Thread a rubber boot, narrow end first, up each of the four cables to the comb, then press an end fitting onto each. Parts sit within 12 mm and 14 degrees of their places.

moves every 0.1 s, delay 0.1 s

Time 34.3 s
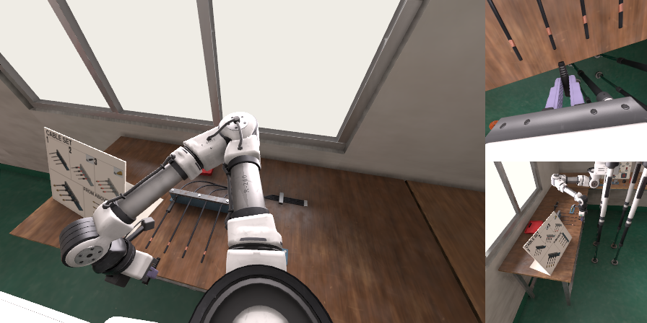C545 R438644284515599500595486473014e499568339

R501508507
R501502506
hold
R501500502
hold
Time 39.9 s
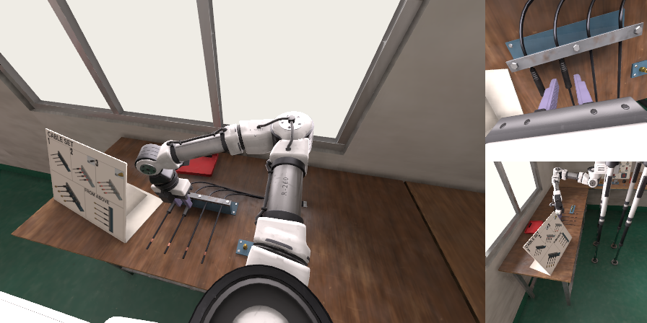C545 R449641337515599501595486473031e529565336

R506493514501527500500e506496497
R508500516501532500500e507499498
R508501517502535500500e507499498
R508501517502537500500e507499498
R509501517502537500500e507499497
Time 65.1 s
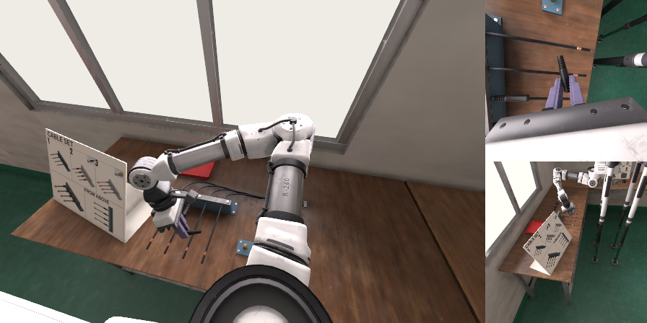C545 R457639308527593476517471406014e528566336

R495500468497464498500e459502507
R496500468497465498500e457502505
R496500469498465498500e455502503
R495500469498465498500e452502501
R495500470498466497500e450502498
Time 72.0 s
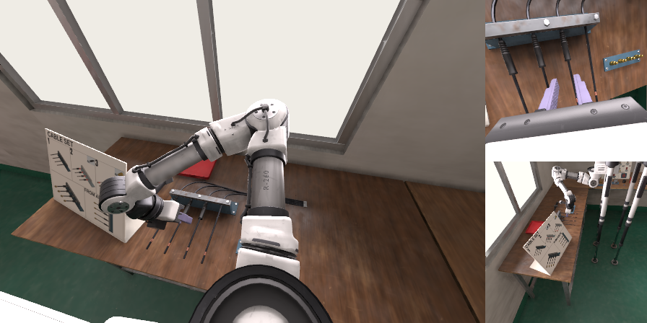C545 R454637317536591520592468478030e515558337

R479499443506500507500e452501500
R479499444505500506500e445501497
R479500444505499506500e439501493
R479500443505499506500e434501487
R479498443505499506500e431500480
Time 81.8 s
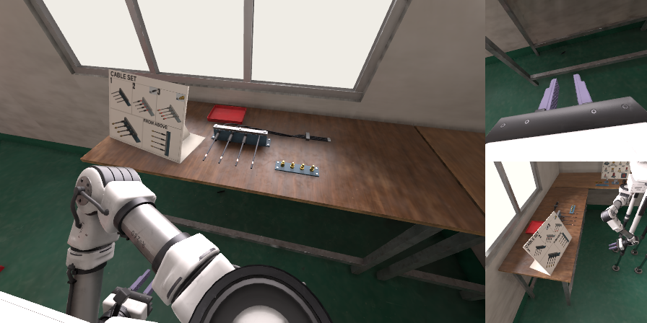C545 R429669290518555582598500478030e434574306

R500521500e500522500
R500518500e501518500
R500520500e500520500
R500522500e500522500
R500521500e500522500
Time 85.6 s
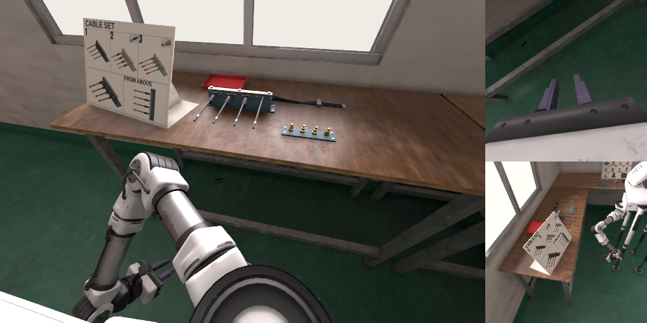C545 R439683301549568554574500433030e449581321

R519537525492537511500
R517537525493537512500e564531527
R517537525495537513500e566533521
R516537525497537513500e562528514
R516537527499536513500e556522508
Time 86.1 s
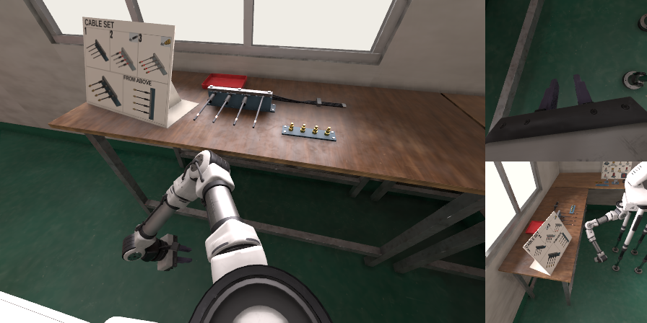C545 R448701313554583509517500401030e478594335

R515537527501536513500e553521504
R514534528502537513500e552520501
R513532529504537513500e549518497
R514531531506538513500e549518494
R499502500500500501500 B500500500
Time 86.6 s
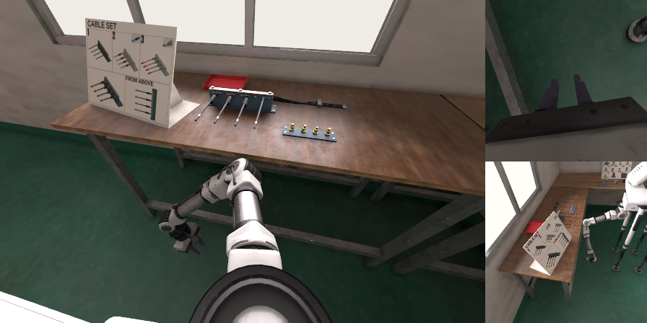C545 R453715324538591487469500405030e501604338

R500502501
hold
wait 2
R500501500
B499504500
B497511500
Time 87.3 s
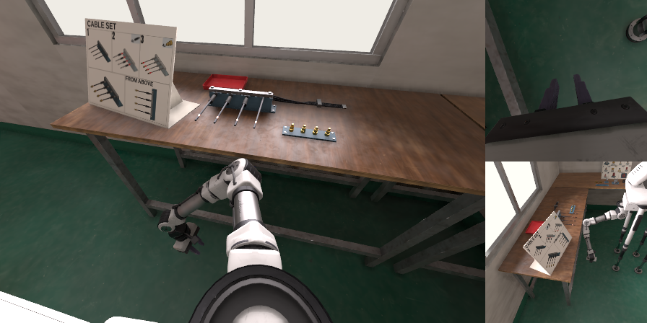C545 R453715324538592488469500405030e501604338

B494519501
B492526501
B490531501
B489535500
B488539500
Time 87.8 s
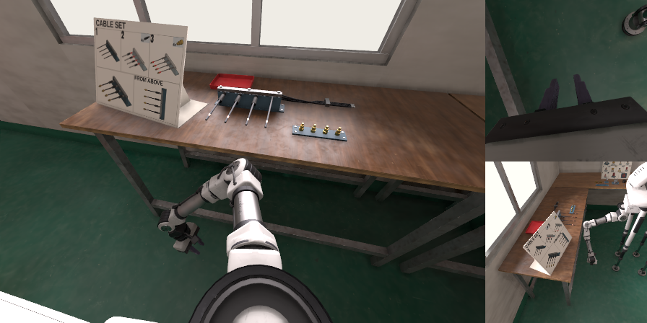C545 R453715324538592487468500405030e501604337

B488542500
B488544501
B488543501
B488542500
B488540500
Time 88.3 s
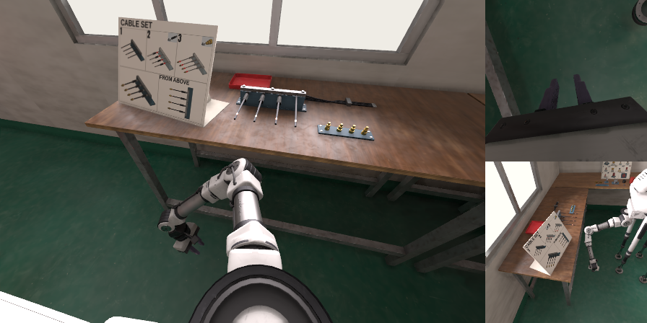C545 R453715324538592487468500405030e501604337

B489536500
B491532500
B493526500
B494520500
B496513500
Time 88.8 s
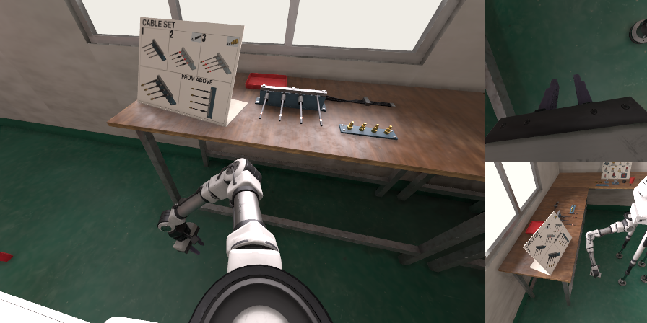C545 R453715324538592487468500405030e501604337

hold
hold
hold
hold
hold
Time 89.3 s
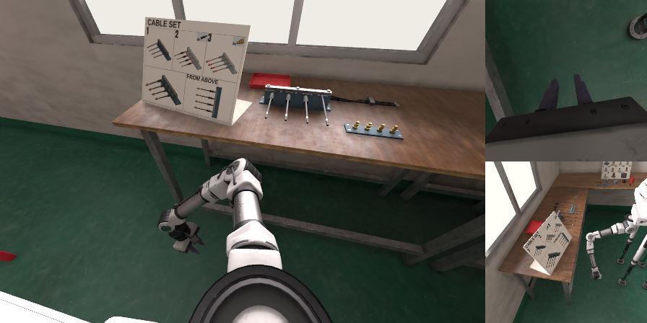C545 R453715324538592487468500405030e501604337

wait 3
R500499500e501501501
Re502503502
Re503504502
Re503504502
Re503504502
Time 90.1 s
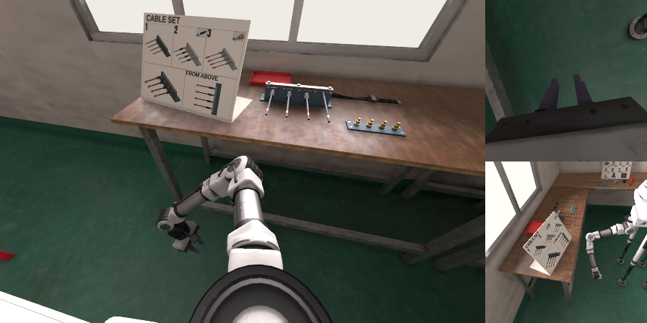C545 R453711324538592487468500405030e502601338

Re504505502
Re504505502
Re504506502
Re504506502
Re504506502
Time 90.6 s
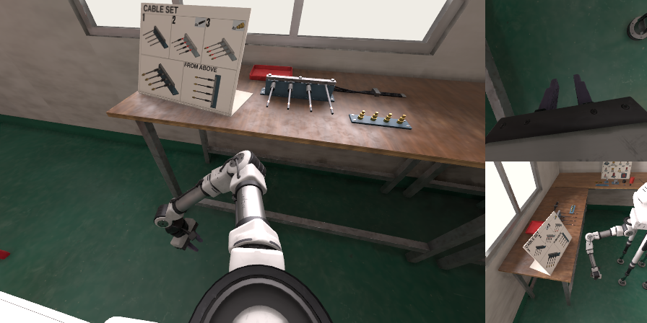C545 R453704324538592487468500405030e504596339

Re504506502
Re504506502
Re504506502
Re505507502
Re505508502
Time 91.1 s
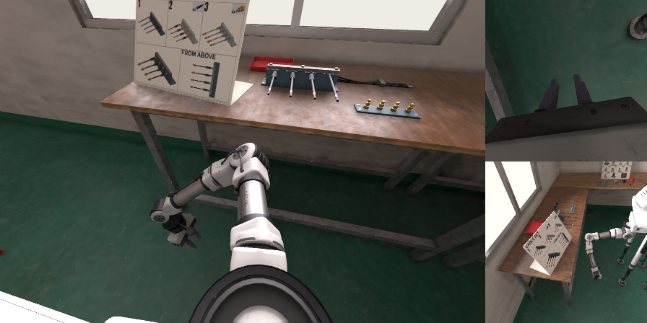C545 R453694324538592487468500405030e506590340

Re506509501
Re505508501
Re504508501
Re504508501
Re505509501
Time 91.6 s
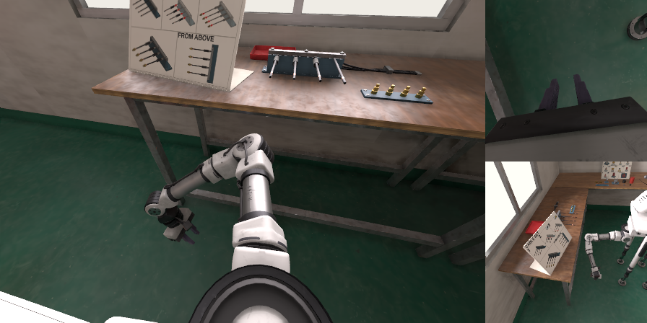C545 R453683324538592487468500405030e508582340

Re506510500
Re504508500
Re501503499
Re501504499
Re504509499
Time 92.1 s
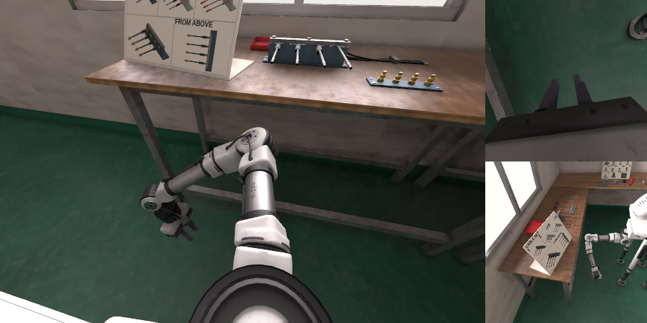C545 R453674324538592487468500405030e510577340

Re505509499
Re504508499
Re502505499
R500502500e502505499
Re501504499
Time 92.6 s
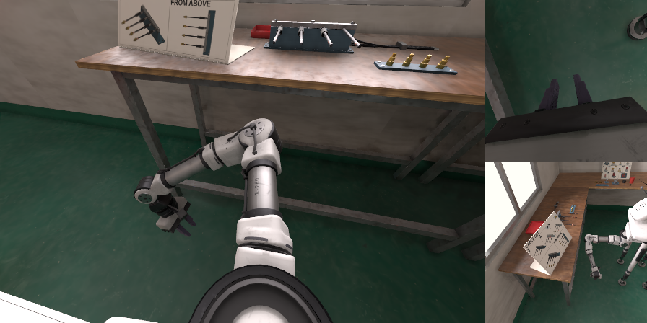C545 R453664324538592487468500405030e512571340

hold
hold
hold
hold
hold
R507502507501507502506
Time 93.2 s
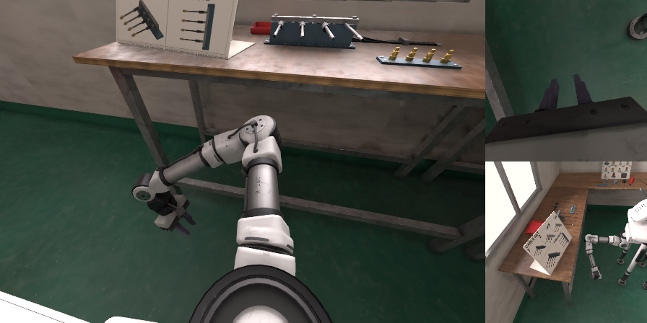C545 R453662324538592487468500405030e513570339

R514503516502515505500
R523505526504524508500
R527506533505529509500
R531507539507533509500e555500484
R532507541509534509500e550499481
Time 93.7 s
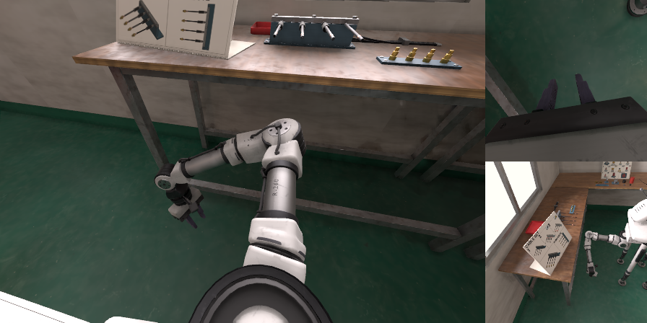C545 R461664333524595482442500418036e529570336

R533506541510535508500e545498480
R534506541510535507500
R535505542511535505500
R536506541512534503500e529499482
R536504541513534502500e523496484
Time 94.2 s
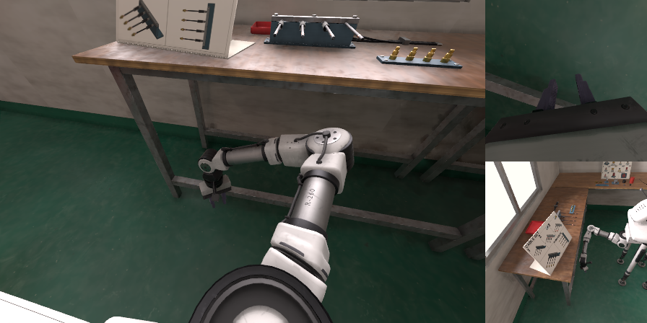C545 R478666354503600491406500467036e552570326

R537503542513535501500e518496487
R537505542512535499500e512499491
R538506543512535498500e506500495
R538507543512534496500e500502500
R539505543512534495500e497503503
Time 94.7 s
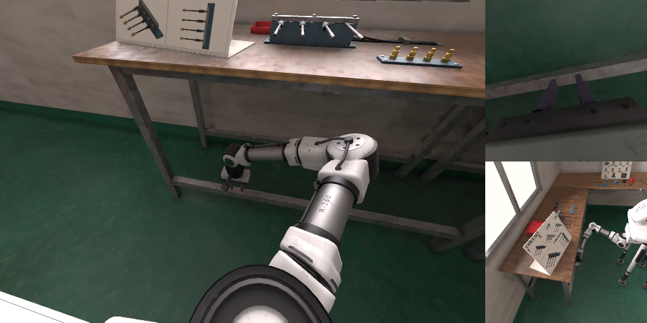C545 R497669375504599511404500527036e560569321

R537506539511533494500e492506507
R535509535509531493500e488509510
R531517530507526493500e485515512
R529524525505522494500e486520511
R523529518504516496500
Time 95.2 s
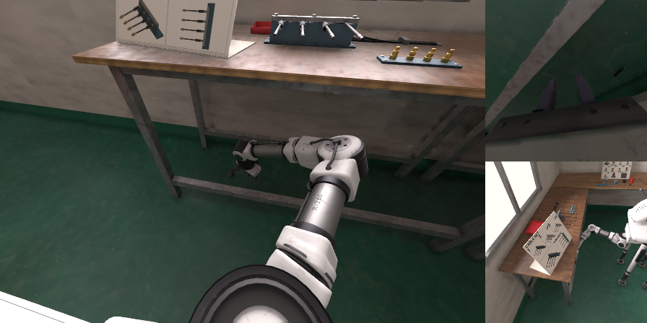C545 R516673394523595521433500574036e556573324

R517525513503511496500
R510520507501507497500
R506513504501504499500
hold
hold
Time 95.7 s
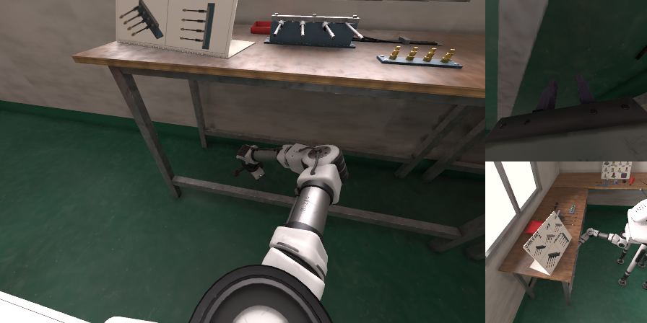C545 R524684400532593519448500586036e551583327

hold
R500500500
hold
B502501500
B509505500
B520511500
B531517500
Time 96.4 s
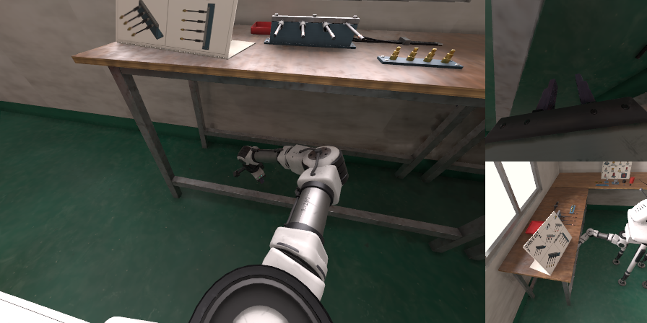C545 R524685400532593519448500586036e551583327

B541522500
B549527500
B555531500
B559533500
B561534500
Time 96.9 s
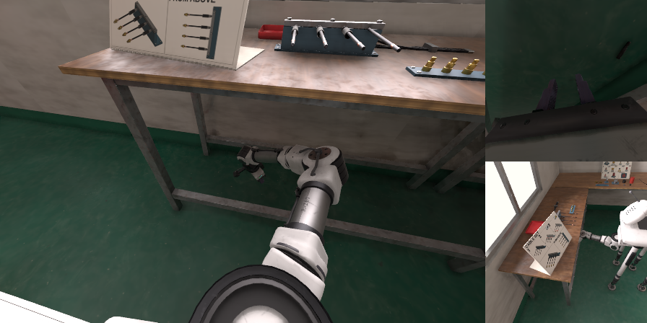C545 R524685400532593519448500586036e551583327

B561534500
B559533500
B555531500
B549528500
B542524500
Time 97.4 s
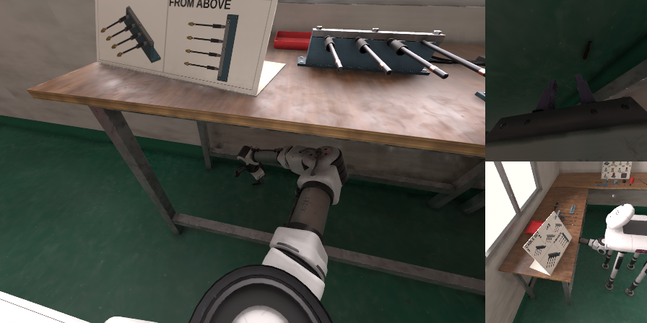C545 R524685400532593519448500586036e551583327

B533518500
B523512499
B512506499
hold
hold
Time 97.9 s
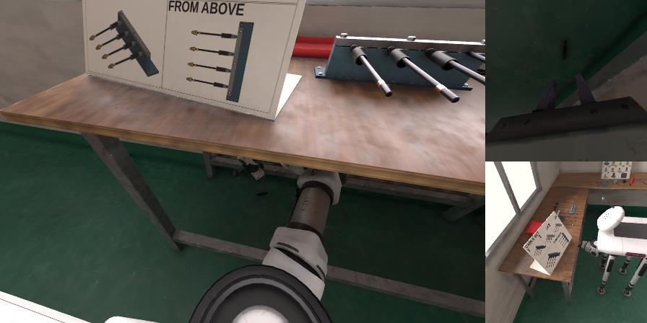C545 R524685400532593519449500586036e551583327

hold
hold
R500502500
R501511501
R502521502500501500500
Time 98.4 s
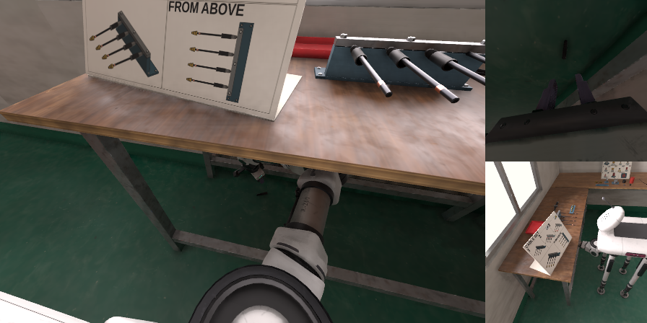C545 R524685400532593519448500586036e551583327

R504529502
R504532502500501500500e491521503
R504535502500501500500e489522503
R504535502e489524502
R504532502500501500500
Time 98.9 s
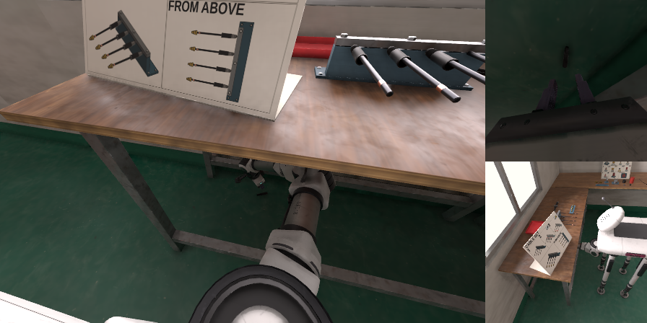C545 R526701401532593518450500587036e548593328

R503527502
R502518502e496521496
R502511501e499516495
R501505501501501500500e500509497
R501503501
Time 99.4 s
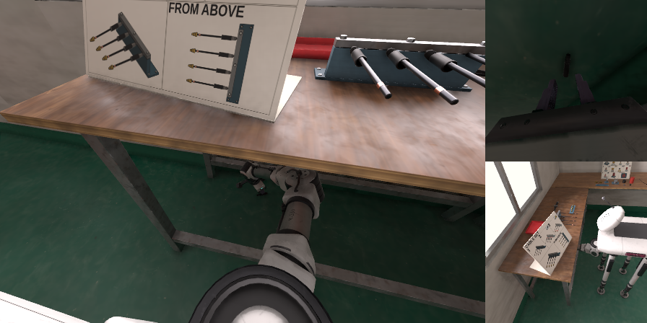C545 R528712402532593518451500587036e544605327

hold
hold
R500500500
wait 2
R503509502
R506518504
R508525505
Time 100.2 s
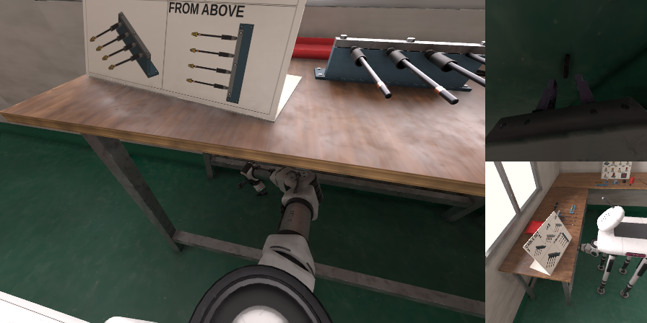C545 R528714403532593518452500587036e544606327

R508525506
R508523505
R506519503500499499500
R504513502e488508502
R502509502500500500500e490503503
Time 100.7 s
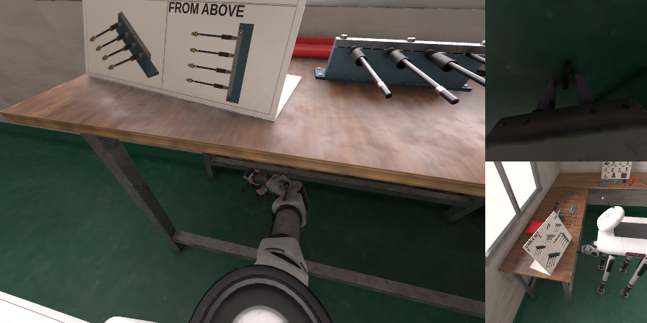C545 R532726405533593518451500587036e537616326

R502504502e495500503
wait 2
R500500500500500500472
hold
R499500500
hold
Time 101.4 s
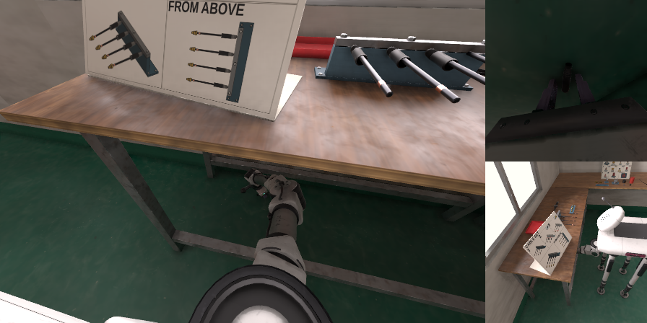C545 R533727406533593518451500587036e535616327

hold
R500500500
hold
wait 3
R497490499
R494480497
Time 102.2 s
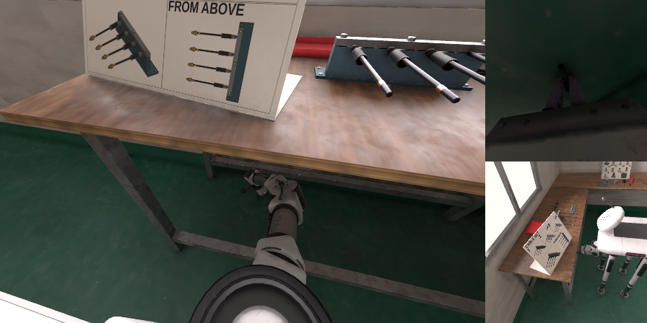C545 R533727406533593518451500587013e534616327

R491471496
R490469495
R490467494e515473503
R491466494e514472502
R492464495e513472501
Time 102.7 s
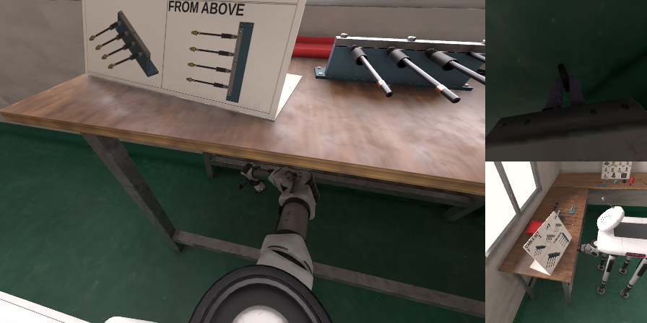C545 R528713404533593518451500587013e543605328

R493461498e512473500
R495460500e510473500
R496461500e509474500
R496465500e507477500
R497472498e506481499
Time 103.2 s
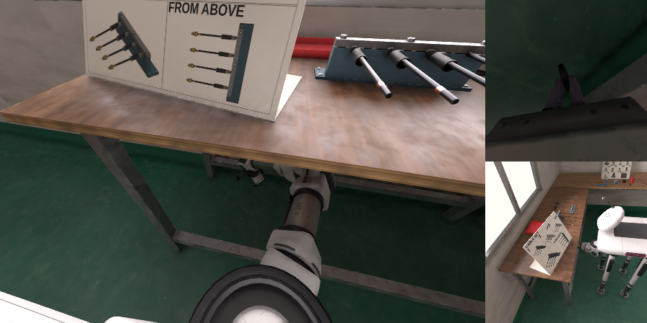C545 R525694402533593519451500587013e549591328

R498481499
R498489500
R499496500
hold
hold
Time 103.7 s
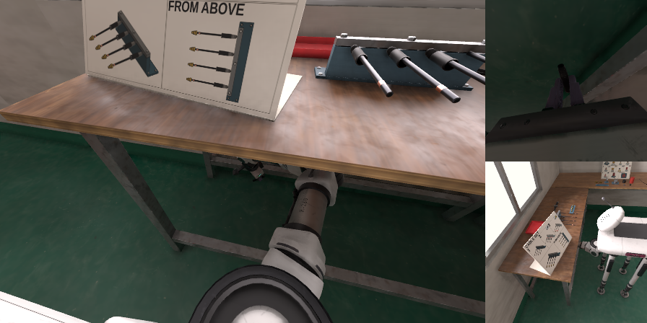C545 R524685402533593518451500587013e550585328

hold
R499500500
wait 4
B498497500
B495493500
B491487500
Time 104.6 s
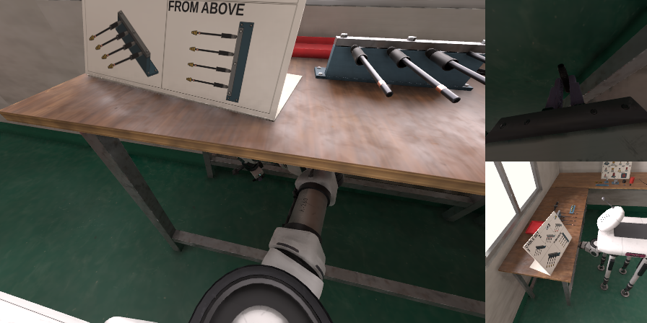C545 R524685402533593518451500587013e550585328

B487482500
B484477501
B481473501
B478469501
B475465500
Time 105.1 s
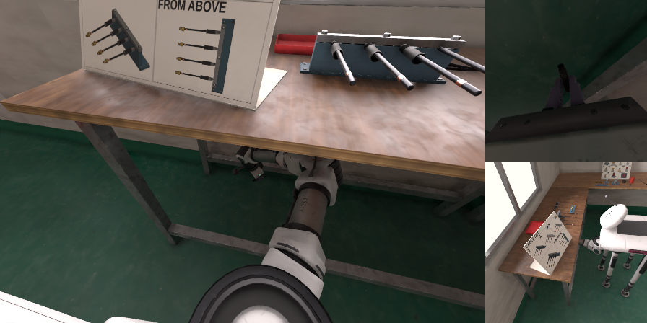C545 R524685402533593518451500587013e550585328

B472462500
B471459500
B469457501
B468455501
B467454501
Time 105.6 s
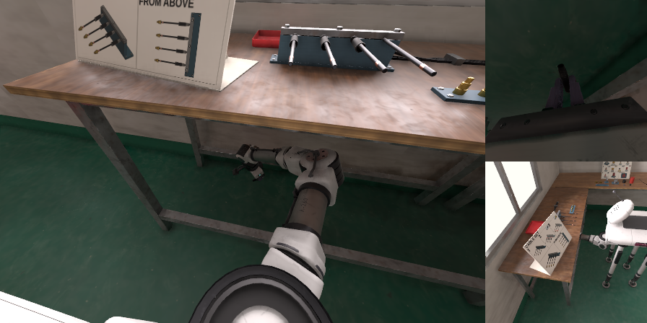C545 R524685402533593518451500587013e550585328

B468454501
B468454501
B468455501
B469456501
B470458501
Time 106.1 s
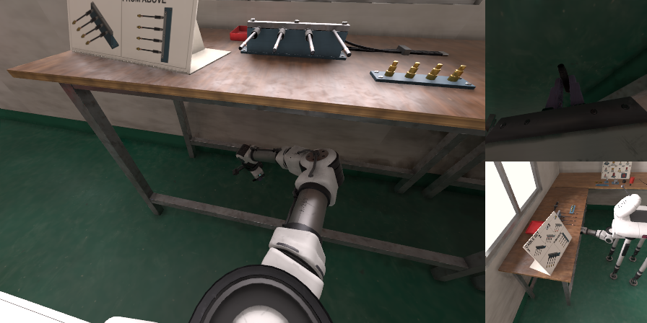C545 R524685402533593518451500587013e550585328

B472461500
B474464500
B478468500
B481472501
B483477501
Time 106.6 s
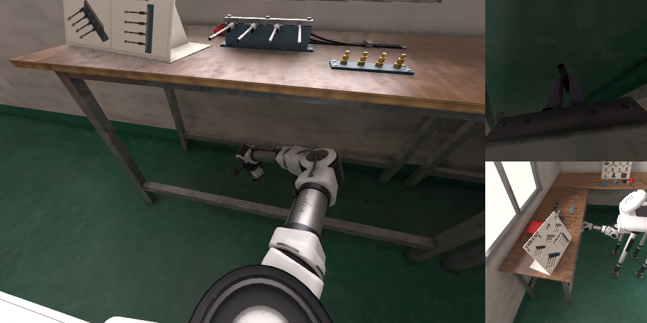C545 R524685402533593518451500587013e550585328

B486481501
B490486500
B494491500
hold
hold
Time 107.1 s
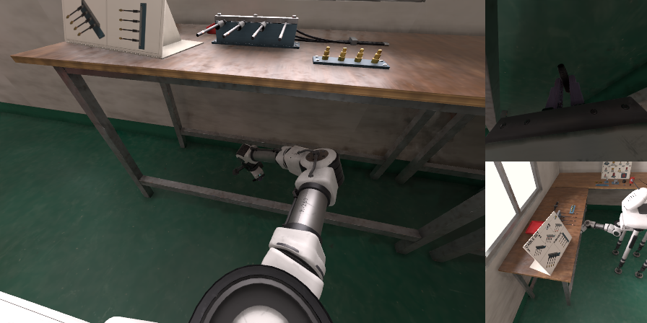C545 R524685402533593518451500587013e550585328

hold
hold
R500499500500499500500
R498493498500493500500
R495486495500485500500
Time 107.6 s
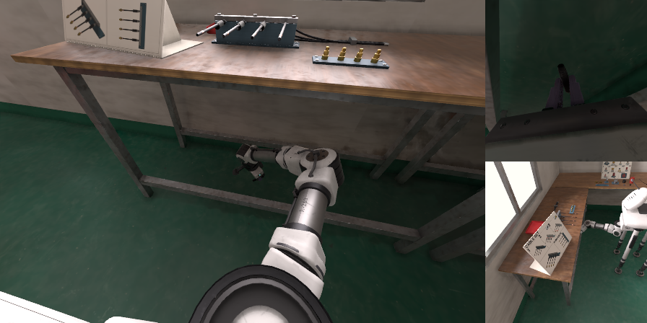C545 R523684402533593518450500587013e550585328

R492478492500476500500
R490474490500469500500e520471486
R490472488500466500500e522469483
R490473485500466500500e522471481
R489476482500465500500e522474479
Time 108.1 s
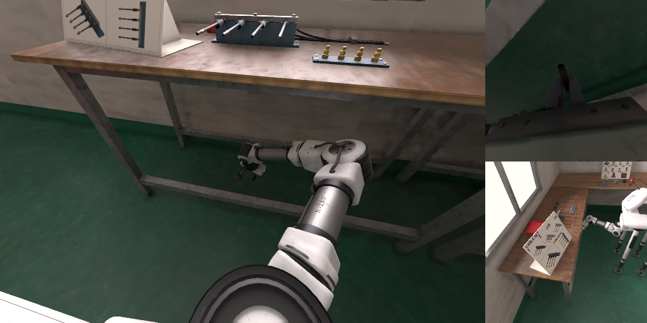C545 R519673397521593532416500554013e559574322

R487482477499464500500e520478478
R486488472499463500500e519481478
R484492468499463501500e518484479
R483496466500463501500e515485480
R482498465500463500500e512486482
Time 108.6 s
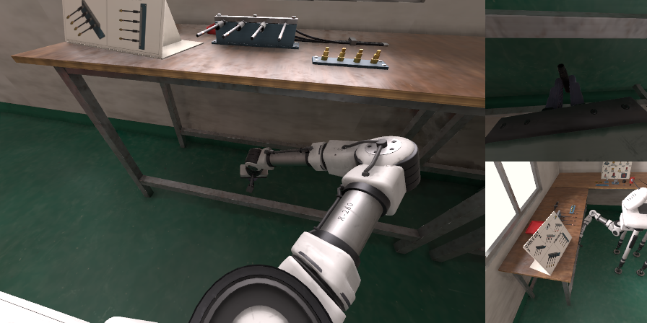C545 R512666384497593537400500492013e569564311

R483499463500463500500e511489483
R485498463499462500500e515498481
R485499463499462500500e514501482
R484499463499462500500e509498487
R483498463500462500500e505495491
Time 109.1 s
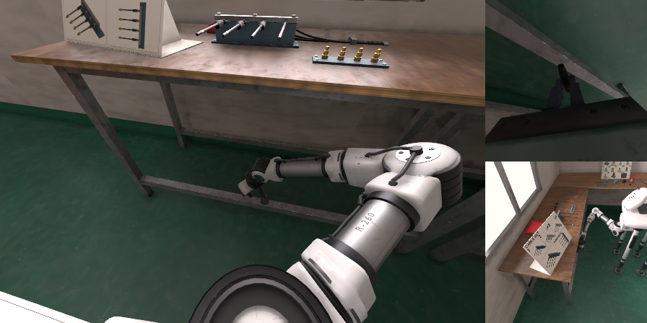C545 R503664365475593528426500433013e576559302

R484499462500462500500e506499492
R484499461500462500500e506504493
R485498462500462500500e506508494
R485499462499462500500e505511497
R485499461499462500500e503511500
